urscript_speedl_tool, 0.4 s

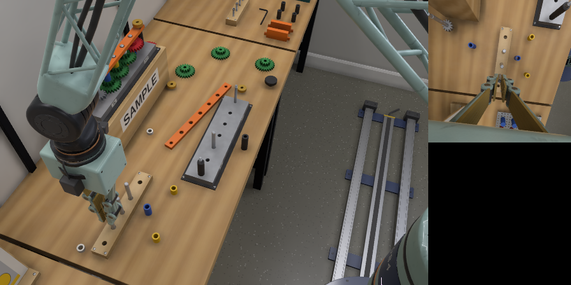R -233 791 435, -1 100 0, 94 1 -35, 9. Camera 878, 0 78 62, 100 0 0

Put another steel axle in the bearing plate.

speedl(in_tool([0.001, 0.001, -0.118, 0.00, 0.00, 0.00]), a=5)
rq_move(255)
